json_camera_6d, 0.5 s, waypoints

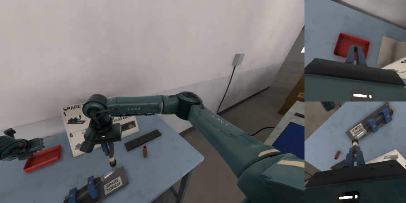R -169 199 404, 0 89 46, -98 9 -17, 8. L -604 252 531, -37 44 82, 80 -29 52, 8. Base. Camera 572, 0 -89 -46
{"right": {"position": [-0.169, 0.199, 0.404], "rotation": [0.192, 0.453, -0.871, -0.981, 0.085, -0.172], "gripper": 0.008}, "left": {"position": [-0.604, 0.252, 0.531], "rotation": [-0.463, -0.851, 0.246, 0.804, -0.287, 0.520], "gripper": 0.008}, "base": [0.000, 0.000, 0.000]}

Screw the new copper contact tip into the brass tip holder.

{"right": {"position": [-0.169, 0.199, 0.403], "rotation": [-0.804, 0.270, -0.530, -0.595, -0.372, 0.713], "gripper": 0.006}, "left": {"position": [-0.604, 0.252, 0.531], "rotation": [-0.463, -0.851, 0.246, 0.804, -0.287, 0.520], "gripper": 0.006}, "base": [0.000, 0.000, 0.000]}
